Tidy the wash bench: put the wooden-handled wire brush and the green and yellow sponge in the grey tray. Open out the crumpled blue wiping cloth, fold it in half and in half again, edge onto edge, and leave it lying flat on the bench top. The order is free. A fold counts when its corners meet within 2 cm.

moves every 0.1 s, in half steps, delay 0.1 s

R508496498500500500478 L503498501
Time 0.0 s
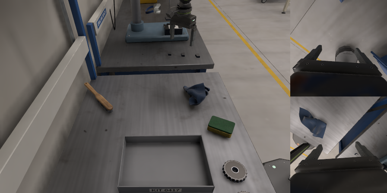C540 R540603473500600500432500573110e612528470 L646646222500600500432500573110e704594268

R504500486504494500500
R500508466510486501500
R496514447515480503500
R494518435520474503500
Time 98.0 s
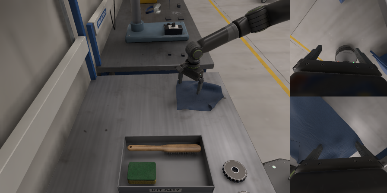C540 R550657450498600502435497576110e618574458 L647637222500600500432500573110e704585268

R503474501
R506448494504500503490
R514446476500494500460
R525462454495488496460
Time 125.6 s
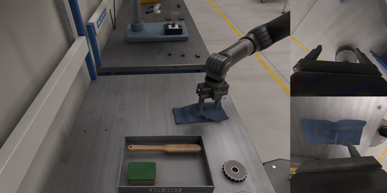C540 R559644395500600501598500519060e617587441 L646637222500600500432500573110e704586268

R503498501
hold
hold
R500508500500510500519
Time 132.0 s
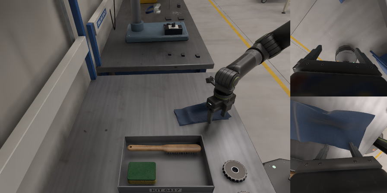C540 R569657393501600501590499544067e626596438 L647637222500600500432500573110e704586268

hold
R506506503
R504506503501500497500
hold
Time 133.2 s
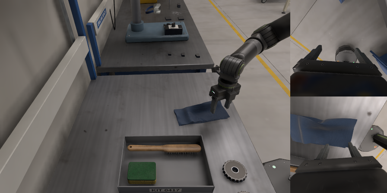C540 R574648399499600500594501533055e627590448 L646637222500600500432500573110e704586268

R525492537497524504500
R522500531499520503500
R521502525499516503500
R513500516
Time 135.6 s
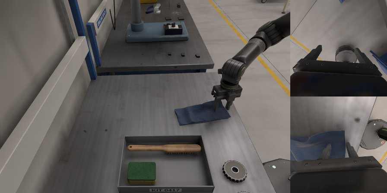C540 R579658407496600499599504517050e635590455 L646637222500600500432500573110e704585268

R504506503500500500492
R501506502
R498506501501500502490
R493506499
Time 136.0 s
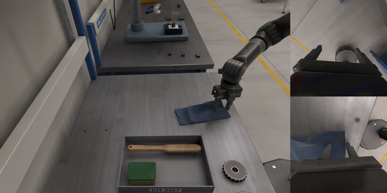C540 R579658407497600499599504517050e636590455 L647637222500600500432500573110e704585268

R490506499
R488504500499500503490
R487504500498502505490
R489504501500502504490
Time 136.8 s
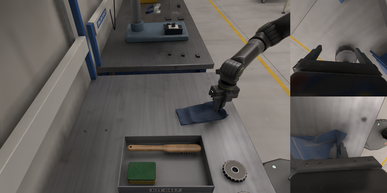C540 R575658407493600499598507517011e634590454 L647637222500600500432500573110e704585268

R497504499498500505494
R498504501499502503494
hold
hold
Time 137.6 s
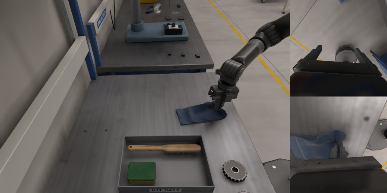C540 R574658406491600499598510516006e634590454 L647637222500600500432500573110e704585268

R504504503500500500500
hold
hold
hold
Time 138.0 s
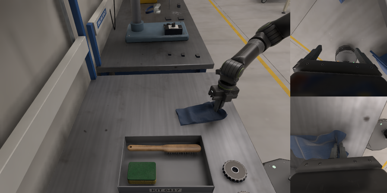C540 R574658406490600498598510517006e634590454 L647637222500600500432500573110e704585268

R499484503502502492500
R496464500503504485500
R485452497502504487490
R479452495501502493500
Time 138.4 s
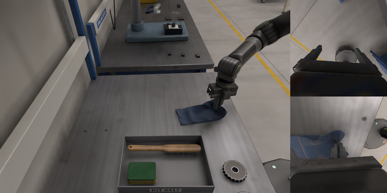C540 R573653406497600500599503515006e631588454 L646637223500600500432500573110e704585268

R472454495500502496500
R466458496
R460466494
R459472491
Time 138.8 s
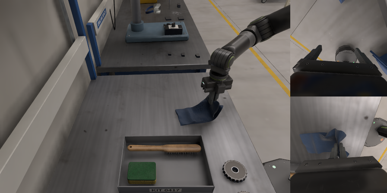C540 R565644405500600500599500514006e622583453 L647637222500600500432500573110e704586268

R459476492
R465480494
R482488496
hold
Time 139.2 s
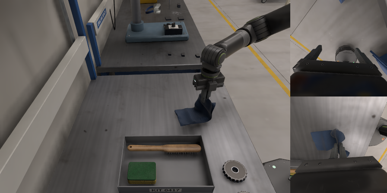C540 R556639403500600500599500514005e616581448 L646637222500600500432500573110e704586268

hold
hold
hold
hold
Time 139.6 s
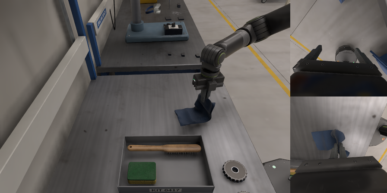C540 R556639403500600500599500514005e615581448 L647637223500600500432500573110e704586268

R483502493500502500500
R465508490
R459514488500504500500
R460520490
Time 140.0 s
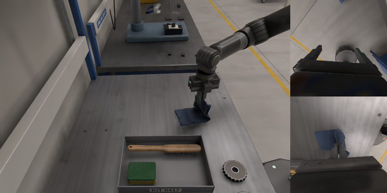C540 R551641402501600500599499513005e613582443 L647637222500600500432500573110e704586268

R465524494
R470526496
R478524498
R486524499
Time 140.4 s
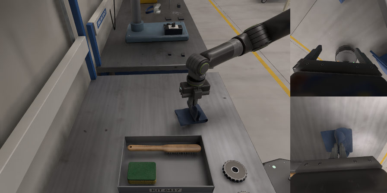C540 R543647400501600500599499512005e609583434 L646637222500600500432500573110e704586268

R487524498
R489522497
R496512500
hold
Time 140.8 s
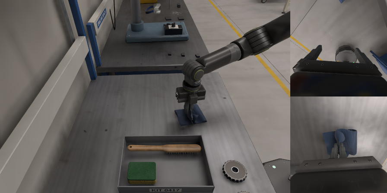C540 R540653400501600500599499512005e607584428 L646637222500600500432500573110e704586268

hold
hold
R504506500
R504514498500500500517
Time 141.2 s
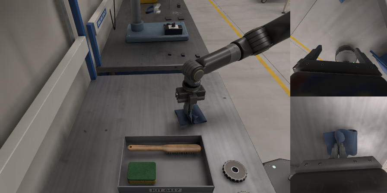C540 R539653400500600500599500512005e607584428 L647637222500600500432500573110e704586268

R504510498
hold
hold
hold
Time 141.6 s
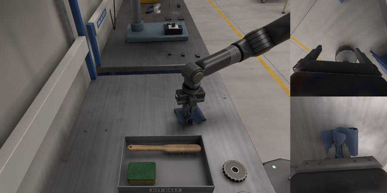C540 R539655400500600500599500512022e607585426 L646637222500600500432500573110e704586268

hold
R500496500
R488496500
R476498497
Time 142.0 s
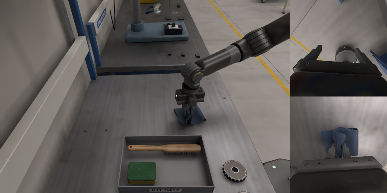C540 R539655400500600500599500512022e607585426 L646637223500600500432500573110e704586268

R470498496
R472494495
R477482495500500504500
R483466498499500507500
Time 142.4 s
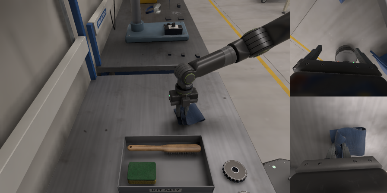C540 R532655399500600500599500512022e601581419 L646637222500600500432500573110e704586268

R489452501500500509500
R496442502500500512500
R507438501
R514436501
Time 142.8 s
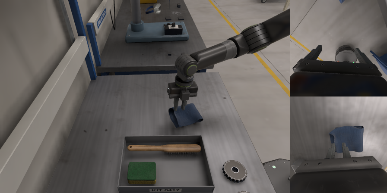C540 R529644399493600499599507512022e602580424 L646637223500600500432500573110e705586268

R516442500
R516452500
R512470500
hold
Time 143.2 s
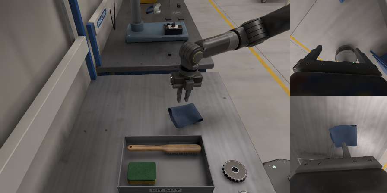C540 R532633399493600499599507512022e602577431 L646637222500600500432500573110e704586268

hold
hold
R516518509501494497485
R532540521501488493500
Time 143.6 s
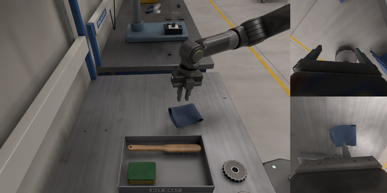C540 R532633399493600499599507512022e602577432 L646637222500600500432500573110e704586268

R538550527500486491500
R537550526501486493500
R531546519502488495500
R523538513502490499500
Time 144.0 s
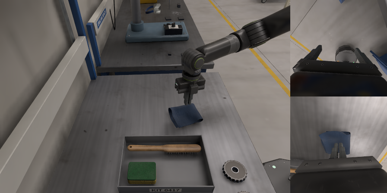C540 R539644405500600500597500523004e606580435 L646637223500600500432500573110e704586268

R520528507
R518520504
R516514505500502500500
R515510508500506500500
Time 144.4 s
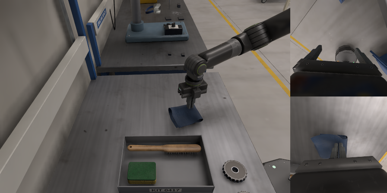C540 R543651406500600500597500526004e610583436 L646637222500600500432500573110e704586268

R515508506500508500500
R516508505500506500500
R517508507500506500500
R517508507500508500500
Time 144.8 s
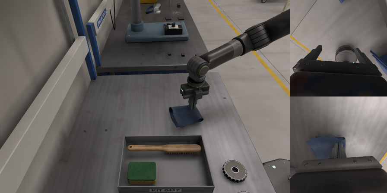C540 R546653408500600500598500521004e612585437 L646637222500600500432500573110e704586268

R516506505500508500500
R516506505500506500500
R511504503
hold
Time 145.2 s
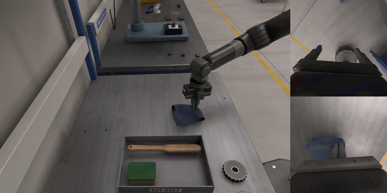C540 R549655409500600500599500516004e614585439 L646637222500600500432500573110e704586268

hold
hold
hold
R507498501
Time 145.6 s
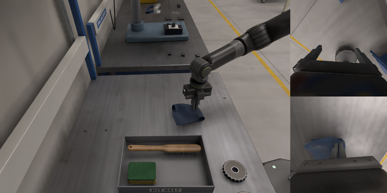C540 R549655409500600500599500516004e614586440 L646637222500600500432500573110e704586268

R511498503
R512498505
R511498503
R511498503
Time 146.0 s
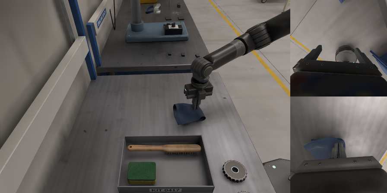C540 R550655410500600500599500516004e615586441 L646637222500600500432500573110e704586268

R511498503
hold
hold
R504498500
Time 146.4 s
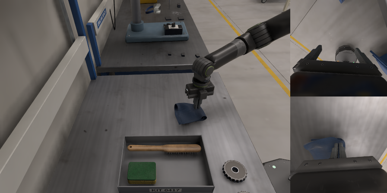C540 R551655410500600500599500516004e616586442 L646637222500600500432500573110e704586268

hold
hold
hold
hold
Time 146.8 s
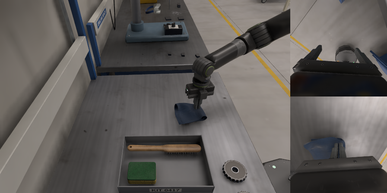C540 R552655410500600500599500516004e616586442 L646637222500600500432500573110e704586268

R502476499
R499452494500500500540
R485444476500500500540
R473454455499500498540
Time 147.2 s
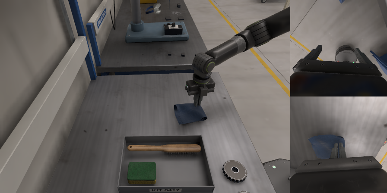C540 R551649409500600500599500516004e615584444 L646637223500600500432500573110e704586268

R467478447502498492540
R467502447503494485540
R473512455504494482540
R482514467503494485540
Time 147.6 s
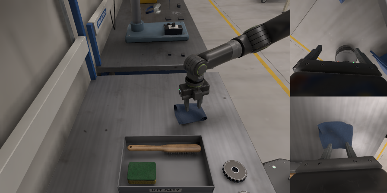C540 R543646398509600502598491519044e607583430 L646637222500600500432500573110e704586268

R493508483502496492540
R504498498501498497540
R506496503498500501533
hold
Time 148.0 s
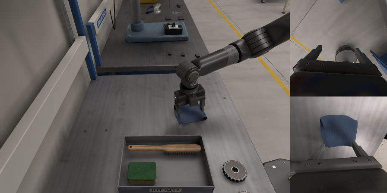C540 R541648394515599503597485521097e601582419 L646637222500600500432500573110e705586268

hold
hold
hold
hold
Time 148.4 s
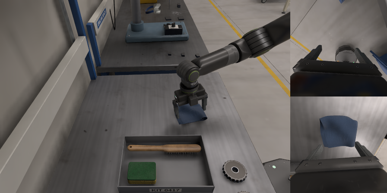C540 R541648395514599503597485521108e602582419 L646637222500600500432500573110e704586268

R504496500
R504496500
hold
hold
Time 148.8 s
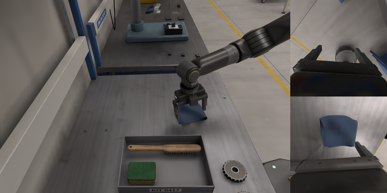C540 R541648394514599503597485521108e602582419 L646637222500600500432500573110e704586268

R504512498501500502500
R505526497500500504500
R506528499500500504500
R505524502500500504500
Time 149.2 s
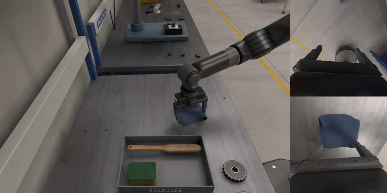C540 R541652394513599503597487521108e602583418 L646637222500600500432500573110e704586268

R504518500
R504514500
R504506498
R504504500500500500495
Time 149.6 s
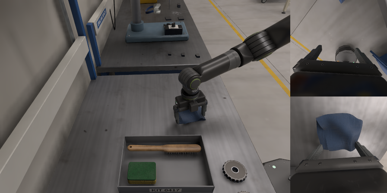C540 R541656394511599503597489521108e603584417 L647637222500600500432500573110e704586268

R503502501
R500502500499500498490
R497502499
R500502500501500497495
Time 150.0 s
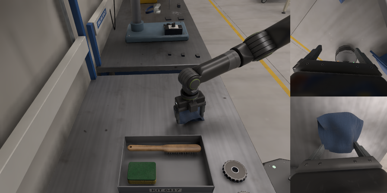C540 R541656394511599502597489521098e603584416 L647637222500600500432500573110e704586268

R500502500
R502502499502500499496
R500502500
R501502502499500498500
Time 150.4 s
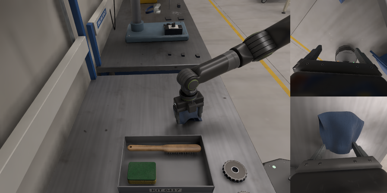C540 R539656393511599503597489521088e602583414 L647637222500600500432500573110e704586268

R503502501
hold
hold
R505500502502500495500
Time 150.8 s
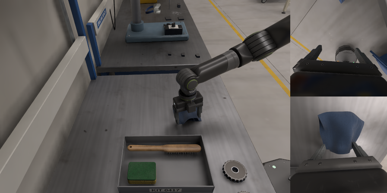C540 R539656393511599502597489521088e601582413 L647637222500600500432500573110e704586268

R505498502503500489497
R503498501502500487500
R504498500501500490495
R505500502
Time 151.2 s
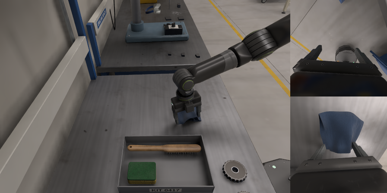C540 R538656393517599503596483521088e598579409 L647637222500600500432500573110e704586268

R505502502503500496490
R504502500
R504502500
R507502501499500498500
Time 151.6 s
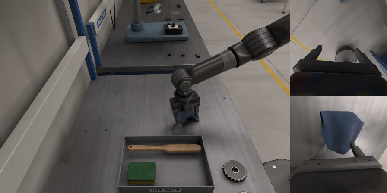C540 R537656393518598504596482521078e596577405 L647637222500600500432500573110e704586268

hold
hold
hold
R508504502500500504503
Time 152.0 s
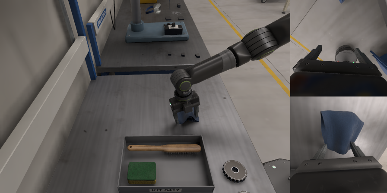C540 R537656393518598504596482521078e595576405 L647637222500600500432500573110e704586268

R510506501498500508505
R513506502498500508500
R513506502499500507509
R513504502498502505500
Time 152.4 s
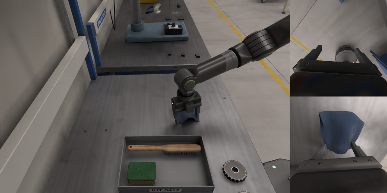C540 R538656393511599503597488521088e599581411 L647637222500600500432500573110e704586268

R513504502499502503505
R513504502
R513502502500500500505
R514502504
